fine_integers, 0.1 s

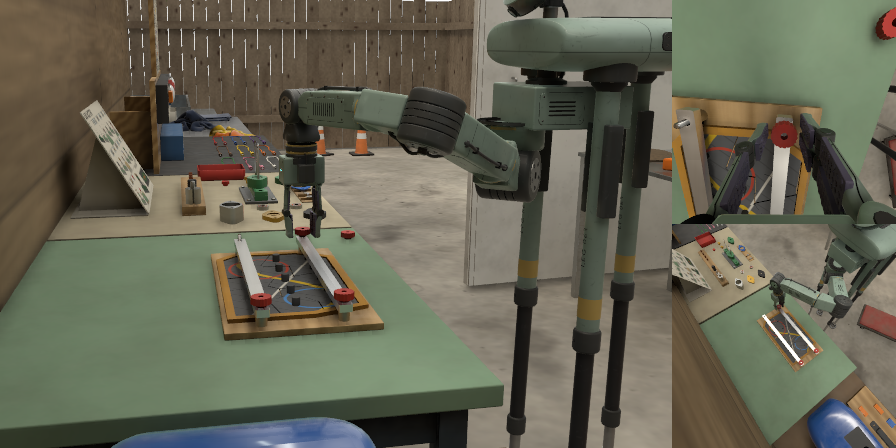R 629 -86 64, 0 0 -100, -100 -8 0, 40. Base. Camera 864 1446 428, -19 -96 -22, -98 19 0
62949,-8626,6351,23044,-21331,-24,3986,0,0,0

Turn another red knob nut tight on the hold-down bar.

62951,-8626,6352,20585,-23715,-26,2187,6,-1,0
